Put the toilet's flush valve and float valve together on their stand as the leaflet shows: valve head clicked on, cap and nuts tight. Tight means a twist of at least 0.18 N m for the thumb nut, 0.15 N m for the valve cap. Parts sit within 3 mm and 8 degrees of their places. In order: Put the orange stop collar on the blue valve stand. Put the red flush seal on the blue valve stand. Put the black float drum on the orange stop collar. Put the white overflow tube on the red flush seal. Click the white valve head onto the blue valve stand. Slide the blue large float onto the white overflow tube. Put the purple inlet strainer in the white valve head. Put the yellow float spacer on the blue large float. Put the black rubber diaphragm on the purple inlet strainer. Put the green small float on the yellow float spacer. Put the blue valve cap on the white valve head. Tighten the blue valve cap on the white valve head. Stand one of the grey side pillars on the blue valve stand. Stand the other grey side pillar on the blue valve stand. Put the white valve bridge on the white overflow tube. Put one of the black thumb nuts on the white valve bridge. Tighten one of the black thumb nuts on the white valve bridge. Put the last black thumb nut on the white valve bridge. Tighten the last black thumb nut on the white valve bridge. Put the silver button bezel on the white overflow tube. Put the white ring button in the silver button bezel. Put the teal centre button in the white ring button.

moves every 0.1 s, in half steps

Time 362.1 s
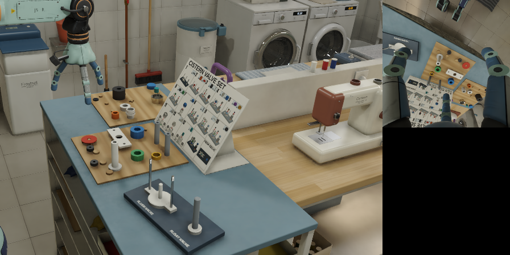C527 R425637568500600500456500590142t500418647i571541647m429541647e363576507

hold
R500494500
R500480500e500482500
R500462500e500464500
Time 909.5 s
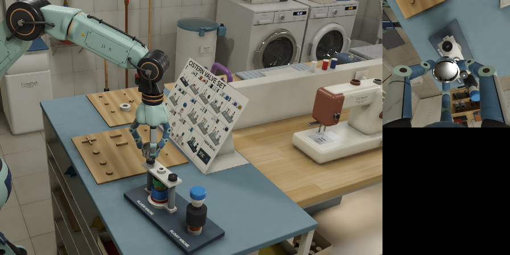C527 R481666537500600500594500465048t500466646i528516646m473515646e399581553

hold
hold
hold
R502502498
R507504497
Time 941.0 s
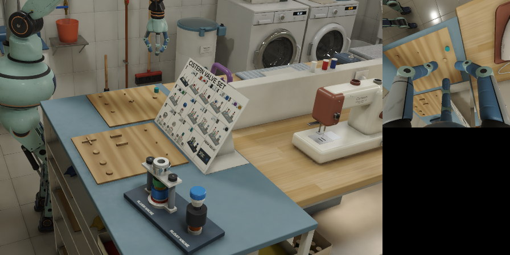C527 R470665744500600500594500465039t500473646i524514646m476514647e386587761

R500504500
R500512500i499500500m502499500
R500522500i500500501m501500500
R500530500i499499500m501499500
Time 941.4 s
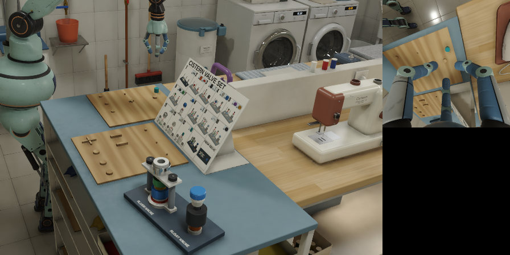C527 R470667744500600500594500465038t500473646i524514647m477513647e387587761

R500538500m499500500
R500546500m501499499
R504556501t500501500m500501500
R505564503t500499500i499500500m501500500
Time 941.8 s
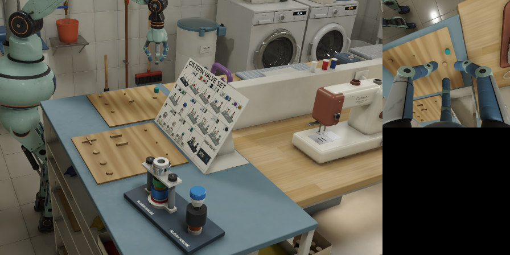C527 R471676744500600500594500465037t500473646i523513647m477513646e389590760

R506566501t500503499i495497498m505497498
R505564497t500502500i499500500m501499500
R503558496500498500500t500503500i496498499m504498499
R500548498t500498501i501501501m498501501
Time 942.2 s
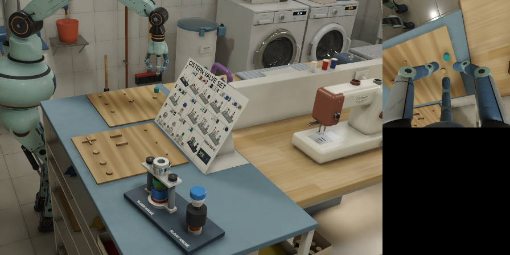C527 R472691743499600500594501466032t500475646i521512646m480512646e393595760

R500542500t500499501
R500536498t500500501i501500500m499500500
R502530498t500501500i501500500m499501500
R502524500
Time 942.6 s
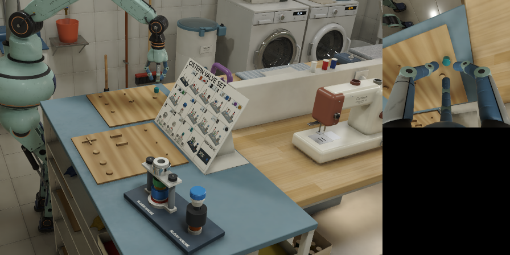C527 R472699743499600500594501466033t500474647i521512646m479512646e396599759

R502514500
R500506500
R500502500
hold
hold
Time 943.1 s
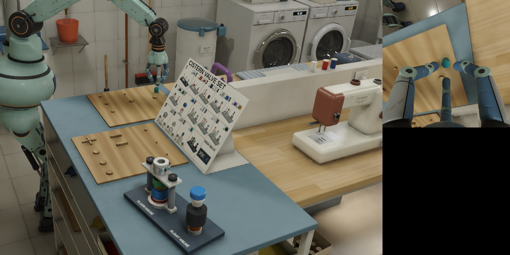C527 R472701743500600500594500466034t500475647i521512646m478513646e396600759

R498504500
R498510500t500501500
R498516500t500504499i496498499m504497499
R498520500t500501500i500501500m499500500
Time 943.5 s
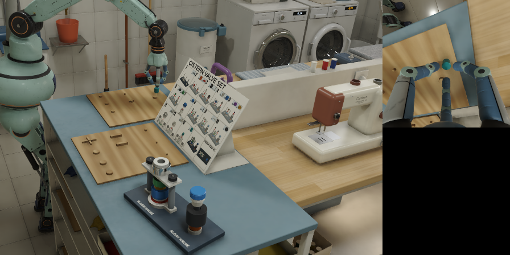C527 R472703743499600500594500466032t500476646i521512646m479512646e397600759

R498522500i500500501m500500501
R500524500i501500500
R500522500i500500501
R500516500
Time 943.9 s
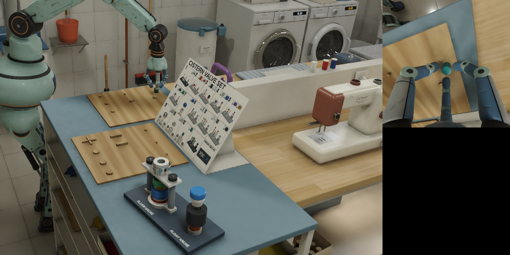C527 R472709743499600500594500466032t500476646i521512647m479512647e398602759

R500510500
R500506498
hold
hold
R500500500t500505500i495497499m505497499
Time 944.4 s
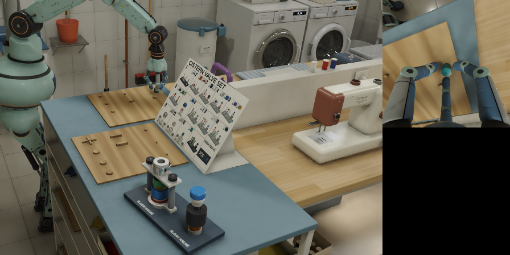C527 R472710743499600500594500466032t500476646i521512647m479512647e398603759

hold
Rt500505500i495497500m505497500
Rt500505500i496498500m504498500
Rt500505500i496498500m504498500
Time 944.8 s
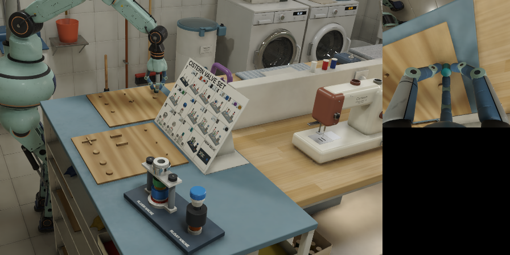C527 R472710743500600500594500466020t500483647i515509647m484509647e398603759

Rt500501500i499499500m501500500
Rt500503498i495497497m505497497
Rt500506497i491494495m509495495
Rt500507496i490494494m510494495
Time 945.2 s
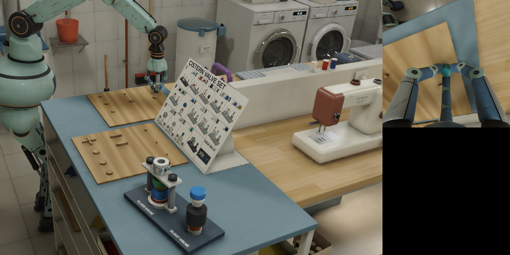C527 R472710743500600500594500466018t500483646i515508646m485509646e398603759

Ri490495495
Rm509495496
hold
hold
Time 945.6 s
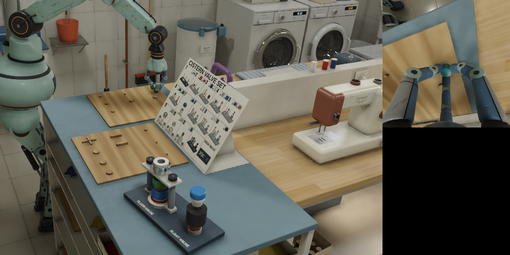C527 R472710743500600500594500466017t500484646i514508646m485508646e398603759

R500496500
R500490502
R500482502
R500474500
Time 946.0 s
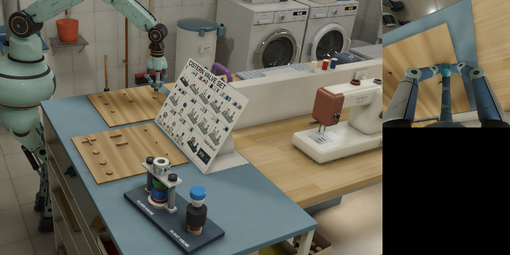C527 R472707743500600500594500466017t500484646i514508646m485508646e398602759

R500468500
R500462500
R500452500
R502444500
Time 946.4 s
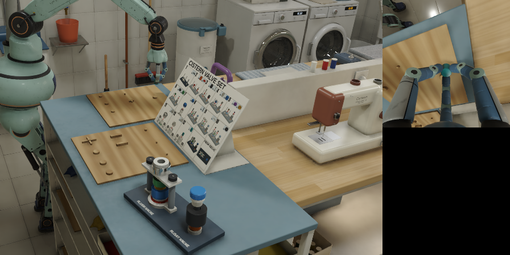C527 R472698743500600500594500466017t500484646i514508646m485508646e395598759

R502434500
R500432500
R500432500
R500434498
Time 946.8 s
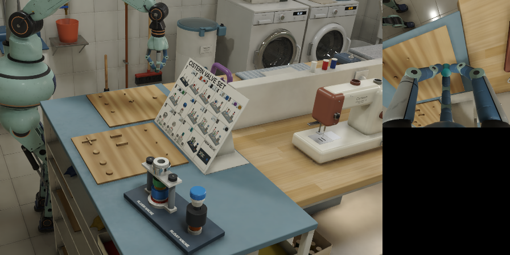C527 R472683743500600500594500466017t500484646i514508646m485508646e391593760

R500438500
R500444500
R500452500
R500458500
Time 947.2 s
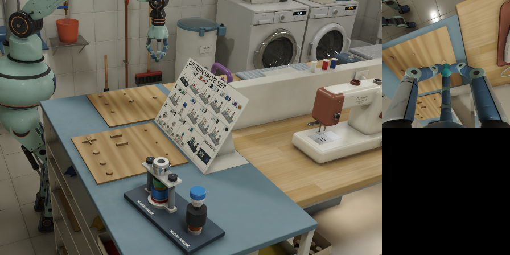C527 R472671743500600500594500466017t500484646i514508646m485508646e389590760

R498464502
R500468502
R500476502
R500482500
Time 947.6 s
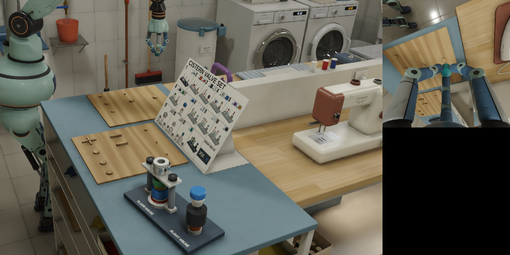C527 R471665743500600500594500466017t500484646i514508646m485508646e387588761

R500486498
R500492498
R500496500
hold
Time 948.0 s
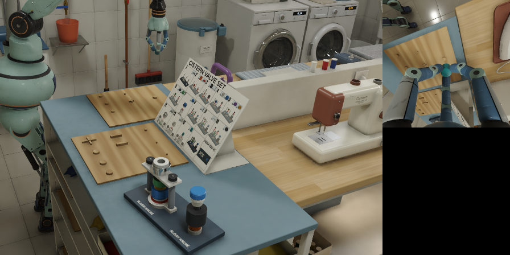C527 R471663743500600500594500466017t500484646i514508646m485508646e387588760

hold
hold
B497500500
B488500500
B475501500
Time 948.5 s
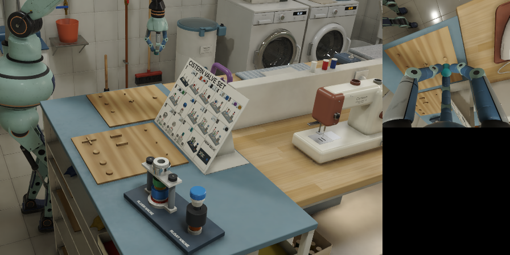C527 R469663742499600500594501466017t500484646i514508646m485508646e385588760

B462501500
B451501500
Rt500506498i491494496 B444501500
Rm510496496 B440502501
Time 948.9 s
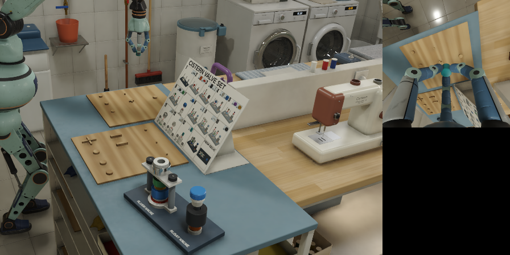C527 R451663735499600500594501466017t500484646i514508646m485508646e367588752

B438502501
B439501500
B442501500
B449501500
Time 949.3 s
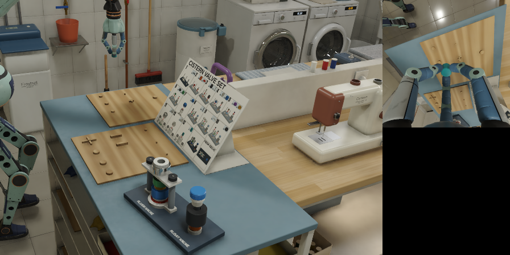C527 R423663724500600500594500466017t500483646i515508647m485509646e342588743

B460501500
B471501500
B483501500
B493499500
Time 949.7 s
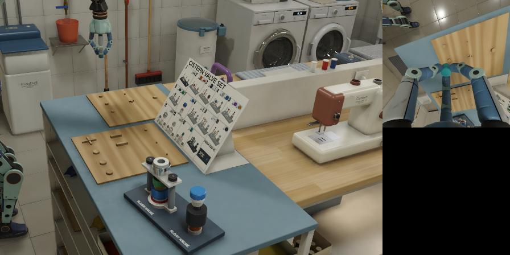C527 R412662720500600500594500466017t500483646i515508647m485509646e329588738

B497494500
B492486500
B486478500
B482472500
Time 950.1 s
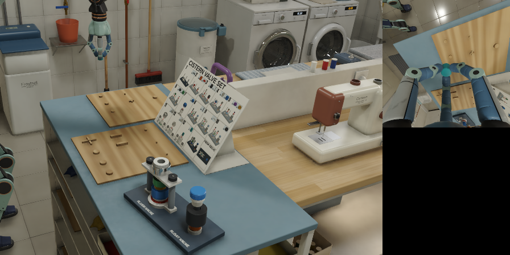C527 R412663713499600500594500466017t500483646i515508647m485509646e328588731

B481470500
Ri490496495m509495495 B480470500
B482473500
B486479500
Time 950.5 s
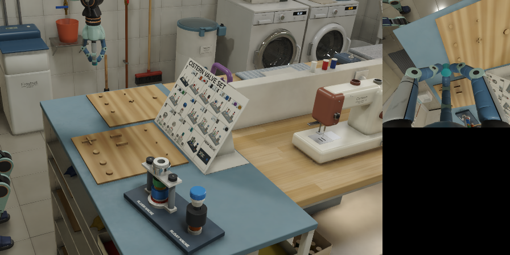C527 R409663697500600500594500466017t500483646i514508646m485508646e325588716

B491486500
hold
B500499500
B501498500
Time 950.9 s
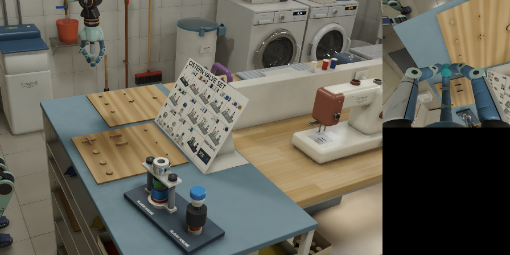C527 R409663695500600500594500466017t500483646i514508646m485508646e325588712

B501495500
B500493500
B500491500
B501489500
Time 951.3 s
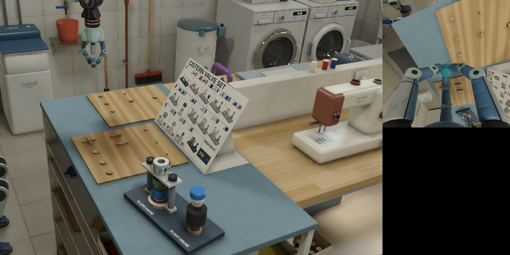C527 R410663692500600500594500466017t500483646i514508646m485508646e326588710

B501487500
B501485500
B502484500
B502482500
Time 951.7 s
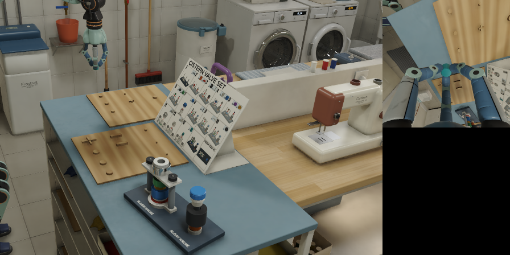C527 R414663686500600500594500466017t500483646i514508646m485508646e329588704

B502480500
B502478500
B502476500
B502475500
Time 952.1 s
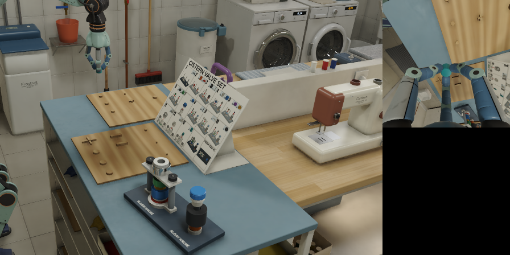C527 R418663679500600500594500466017t500483646i514508646m485508646e334588695

B503474500
B503472500
B503470499
B503469499
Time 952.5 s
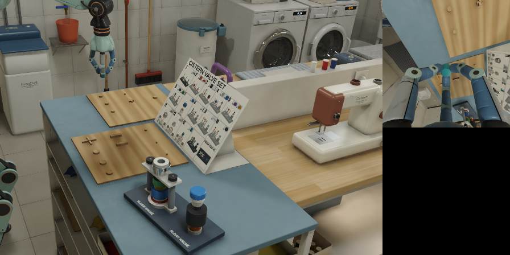C527 R424663666500600500594500466017t500483646i514508646m485508646e339588685

B503468500
B503467500
B503466500
B503464500
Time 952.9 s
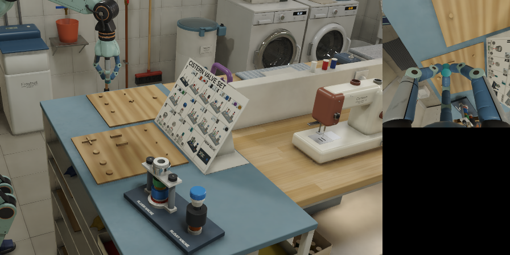C527 R431663653500600500594500466017t500483646i514508646m485508646e346588672

B504463500
B504463500
B504462500
B503462500
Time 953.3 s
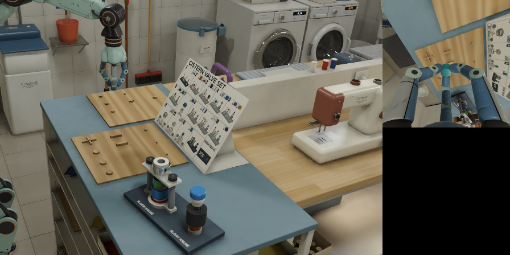C527 R439663638500600500594500466017t500483646i514508646m485508646e354588657

B504461499
B504460499
B504460500
B504459500
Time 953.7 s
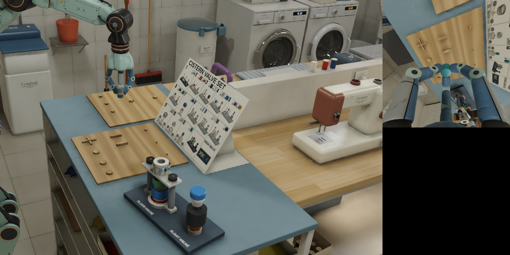C527 R448663623500600500594500466017t500483646i514508646m485508646e362588642

B504460500
B504459500
B504459500
B503460500
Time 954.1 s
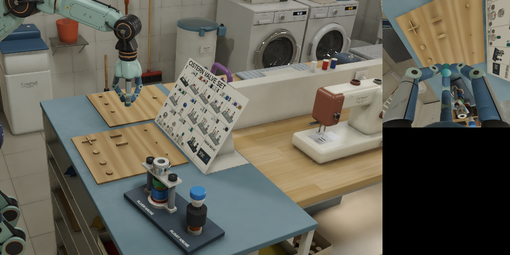C527 R455663609500600500594500466017t500483646i514508646m485508646e371588626

B503460500
Rt500507497i491495495m509496496 B504460499
B504461499
B504462500
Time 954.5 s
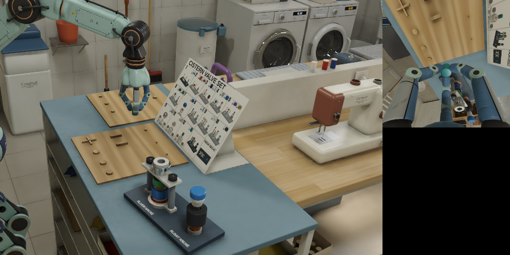C527 R464663591499600500594500466017t500483646i514508646m485508646e379588611

B504462500
B504462500
B503464500
B503465500
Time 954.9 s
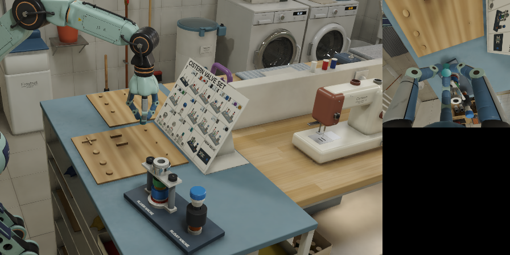C527 R472663577499600500594501466017t500483646i514508646m485508646e387588596

B503466500
B503466500
B503468499
B503469499
